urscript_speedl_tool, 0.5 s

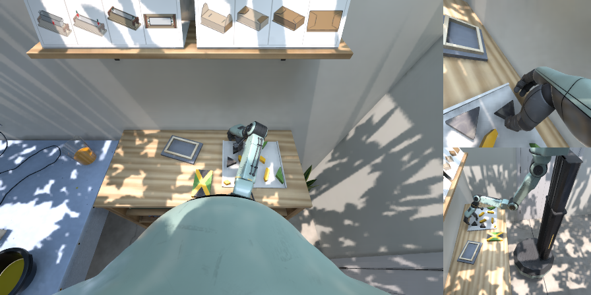R 80 821 584, 0 100 0, -47 0 88, 66, tips 19 14 149, 31 99 150, 8 99 150, -13 49 79. Base. Head 0 56. Camera 891, 0 83 56, 100 0 0

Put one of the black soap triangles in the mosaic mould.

speedl(in_tool([-0.005, -0.004, 0.039, 0.00, 0.00, 0.00]), a=5)
rq_move(108)
set_thumb([0.000, 0.000, 0.000])
set_index([0.000, 0.000, 0.000])
set_middle([0.000, 0.000, 0.000])
set_ring([0.000, 0.000, 0.000])
set_base([0.000, 0.000, 0.000])
set_head([0.00, 0.00])
